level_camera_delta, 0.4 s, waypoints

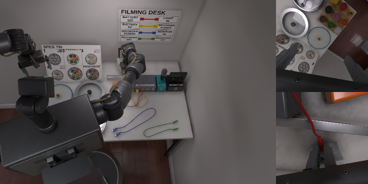R 9 1329 954, -2 100 5, -92 0 -40, 11. L -467 907 630, 0 100 0, -91 0 -42, 110. Base. Camera 1381, 7 87 50, 100 -8 0

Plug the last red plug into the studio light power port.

R498502503510500504490 L501500500 B500500500
